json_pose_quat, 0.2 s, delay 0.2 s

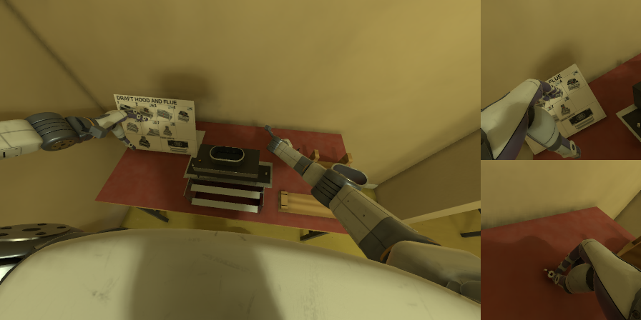R 694 -140 24, 25 18 -95, 57 -82 0, 0, tips 15 41 124, 16 54 125, 7 44 65, -9 41 58, -21 40 52. L 469 431 332, 24 -19 -95, -97 3 -25, 96, tips 15 12 123, 21 -106 124, 4 -106 126, -12 -107 122, -28 -105 102. Base. Camera 119 9 776, 53 7 -85, 13 -99 0
{"right": {"position": [0.694, -0.140, 0.024], "rotation": [0.047, -0.943, -0.294, -0.150], "gripper": 0.000, "thumb": [0.015, 0.041, 0.124], "index": [0.016, 0.054, 0.125], "middle": [0.007, 0.044, 0.065], "ring": [-0.009, 0.041, 0.058], "little": [-0.021, 0.040, 0.052]}, "left": {"position": [0.469, 0.431, 0.332], "rotation": [0.025, -0.678, 0.719, -0.153], "gripper": 0.096, "thumb": [0.015, 0.012, 0.123], "index": [0.021, -0.106, 0.124], "middle": [0.004, -0.106, 0.126], "ring": [-0.012, -0.107, 0.122], "little": [-0.028, -0.105, 0.102]}, "base": [0.000, 0.000, 0.000]}

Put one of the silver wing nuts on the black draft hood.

{"right": {"position": [0.684, -0.147, 0.058], "thumb": [0.016, 0.054, 0.120], "index": [0.018, 0.042, 0.120], "middle": [0.007, 0.045, 0.063], "ring": [-0.010, 0.041, 0.057], "little": [-0.022, 0.042, 0.051]}, "left": {"position": [0.469, 0.431, 0.333], "little": [-0.028, -0.104, 0.102]}}
